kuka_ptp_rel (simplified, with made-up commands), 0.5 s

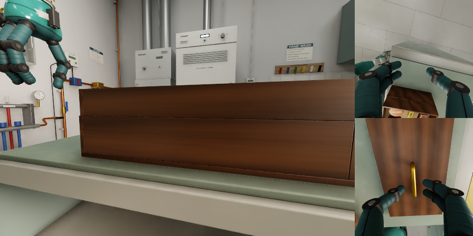R joints 122 123 -83 113 -72 96 -50, 369 -483 944, 0 0 -100, -38 -92 0, 36, tips 0 -27 145, 12 26 147, -12 26 146. L joints 121 74 -62 99 -74 107 45, 508 226 997, 0 0 -100, 98 -19 0, 51, tips 0 35 146, 12 -33 147, -12 -33 147. Torso joints 354. Base. Camera 182 -13 940, 99 -14 -9, -14 -99 0

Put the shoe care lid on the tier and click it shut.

R: PTP_REL {A1 -0.39, A2 -0.09, A3 -0.31, A4 0.06, A5 -0.19, A6 -0.68, A7 -0.05}
R: GRIP(27.5)
R: SET_thumb({thumb_x 0.0, thumb_y 3.6, thumb_z 0.0})
R: SET_index({index_x 0.0, index_y -3.8, index_z 0.1})
R: SET_middle({middle_x 0.0, middle_y -3.5, middle_z 0.1})
L: GRIP(51.7)
